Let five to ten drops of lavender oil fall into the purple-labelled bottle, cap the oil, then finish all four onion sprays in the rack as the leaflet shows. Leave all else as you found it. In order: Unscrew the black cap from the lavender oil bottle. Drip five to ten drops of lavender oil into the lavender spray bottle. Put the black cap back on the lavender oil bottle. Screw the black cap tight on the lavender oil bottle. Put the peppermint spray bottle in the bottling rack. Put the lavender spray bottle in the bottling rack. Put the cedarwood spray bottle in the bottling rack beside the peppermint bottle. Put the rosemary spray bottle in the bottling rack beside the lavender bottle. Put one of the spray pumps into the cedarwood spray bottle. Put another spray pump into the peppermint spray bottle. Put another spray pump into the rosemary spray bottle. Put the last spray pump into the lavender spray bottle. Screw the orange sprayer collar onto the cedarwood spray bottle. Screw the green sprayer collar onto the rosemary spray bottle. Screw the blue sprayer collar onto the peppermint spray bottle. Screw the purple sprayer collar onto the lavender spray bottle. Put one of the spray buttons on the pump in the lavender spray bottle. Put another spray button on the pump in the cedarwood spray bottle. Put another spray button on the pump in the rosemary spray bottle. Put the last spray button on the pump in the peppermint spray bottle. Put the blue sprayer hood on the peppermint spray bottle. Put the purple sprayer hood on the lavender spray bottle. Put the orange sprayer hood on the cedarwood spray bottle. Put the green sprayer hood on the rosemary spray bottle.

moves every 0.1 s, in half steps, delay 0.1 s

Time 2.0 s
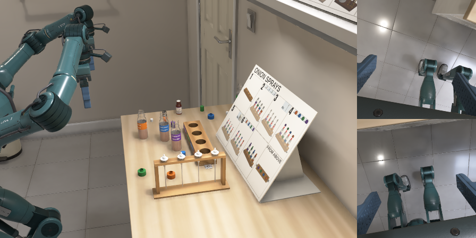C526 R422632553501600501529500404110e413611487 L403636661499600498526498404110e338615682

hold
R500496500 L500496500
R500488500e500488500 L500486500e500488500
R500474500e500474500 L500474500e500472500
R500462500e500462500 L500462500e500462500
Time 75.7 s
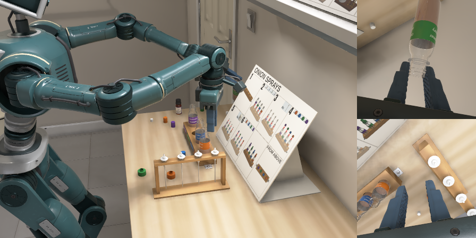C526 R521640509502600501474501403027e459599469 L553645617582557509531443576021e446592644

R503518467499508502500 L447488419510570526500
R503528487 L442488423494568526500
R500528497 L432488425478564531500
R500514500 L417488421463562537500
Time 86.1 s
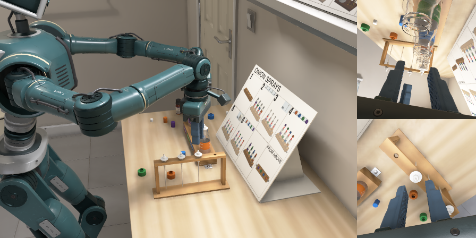C526 R509645499502600500468500405027e450599455 L511650574497557418600499496034e444613647

hold
R500512503
R500524503
R500536503
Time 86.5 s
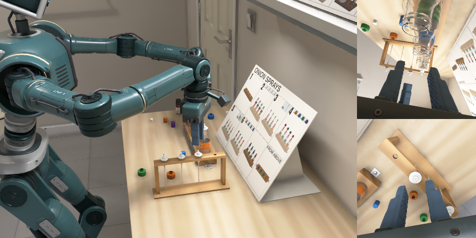C526 R509645499502600500467500405027e450599455 L511650574497557418600498496034e444613647

R500538503
R502536501
R502528501e502504501
R500518500e502500501
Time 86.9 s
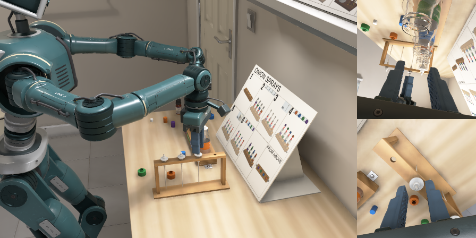C526 R509653499502600500467500405027e450602455 L511650574497557418600499496034e444613647

R500508500e500500500
Re500502500
hold
hold
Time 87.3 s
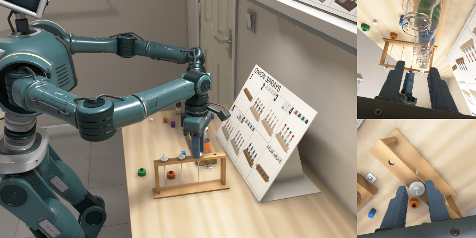C526 R509655499502600500467500405027e450602455 L511650574497557418600499496034e444613647

R499500502500500500473
hold
hold
hold
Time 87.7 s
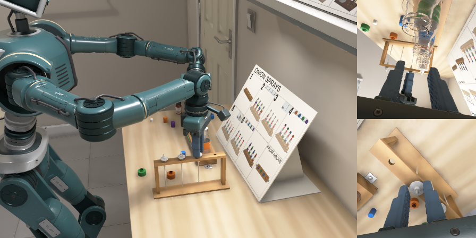C526 R509655500502600500467500405016e450602455 L511650574497557418600499496034e444613647

hold
hold
R500496500 L500498503
R500482500 L498492516
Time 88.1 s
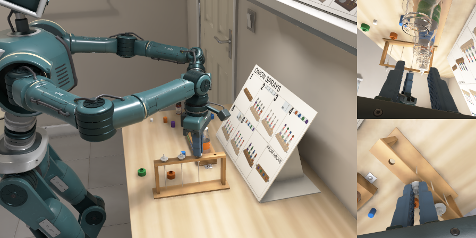C526 R509655500502600500467500405009e450602455 L511650574497557418600499496034e444613647

R500460500 L495484535
R500432500 L491478559
R500412500 L489476578
R503398500 L486480591
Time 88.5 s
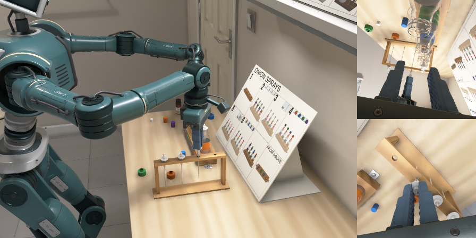C526 R509648499502600500467500405009e450600455 L510647581498557418600498496034e442612652

R502396501 L484488597
R502410514 L483498599
R501430531e516464528 L482508596e468494546
R504456562e523462542 L483518592e472498539
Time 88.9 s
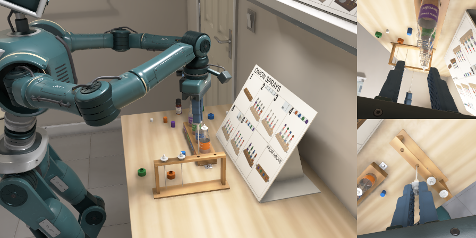C526 R509627500502600500467501405009e452593458 L507644600498557418600498496034e436611663

R507476587e532462556 L484524584
R509490604e537474566 L489522565
R509496607e536486570 L494518546
R508500609e536490577 L498508522
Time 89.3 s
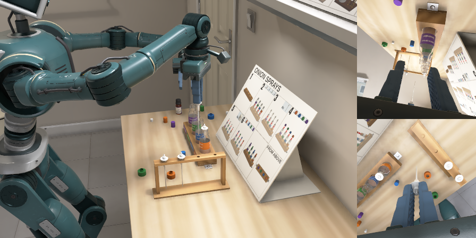C526 R511620517502600499467500405009e458585469 L503649618498557418600498496034e430611670

R508500609 L499504507
R505496609
R506498605
R508508593
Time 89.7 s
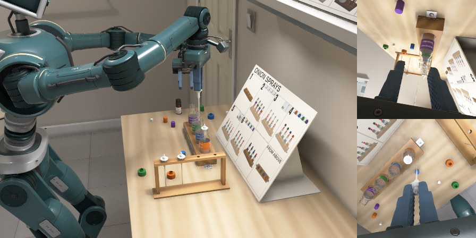C526 R512620540501600499467500406009e465583486 L503650620497557418600498496034e430612670

R509524576
R508534547
R504536521
R501524506
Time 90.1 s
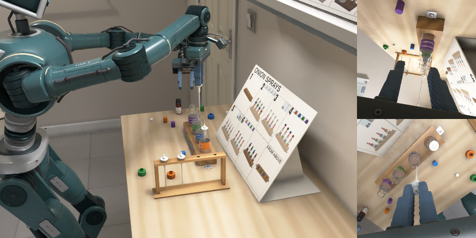C526 R513624556502600499467500405009e467584500 L503650621497557418600499496034e430612670

R500508500
hold
hold
R499518502
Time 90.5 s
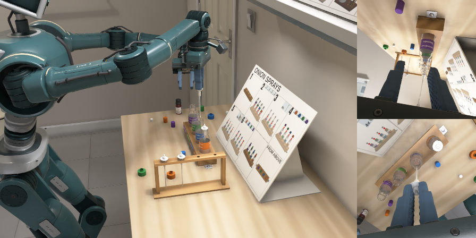C526 R513627556502600500467500405009e468586500 L503650620497557418600498496034e430612670

R499538504
R499564504
R499578502
R498584499
